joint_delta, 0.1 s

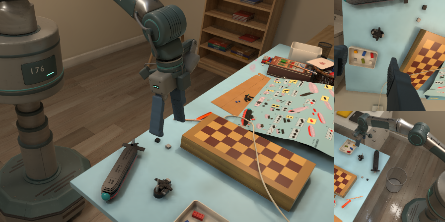R joints 3 65 43 9 61 -6, 835 -7 249, 19 12 -97, -1 99 12, 78. Torso joints 255. Camera 1179 -550 697, -48 68 -56, 78 62 9

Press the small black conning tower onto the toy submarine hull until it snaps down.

R500500498500503501500 T484
